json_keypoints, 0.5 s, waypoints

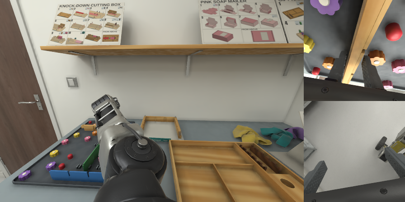R 272 -289 253, -32 -34 -88, -73 68 0, 110. L -207 795 39, -44 10 -89, -23 -97 0, 30. Base. Head 80 18. Camera 56 92 445, 17 94 -31, 98 -17 0
{"right": {"points": [310.7, -248.3, 358.6, 319.5, -333.3, 252.3, 224.6, -244.4, 252.8]}, "left": {"points": [-154.0, 783.0, 145.8, -212.2, 771.0, 38.6, -200.8, 819.9, 38.7]}, "base": [0.0, 0.0, 0.000], "head": [1.395, 0.313]}

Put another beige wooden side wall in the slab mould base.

{"right": {"points": [310.7, -248.5, 358.0, 319.4, -333.6, 251.7, 224.6, -244.6, 252.2]}, "left": {"points": [-153.5, 782.8, 144.9, -211.1, 774.2, 37.8, -201.2, 816.3, 37.9]}, "head": [1.394, 0.312]}
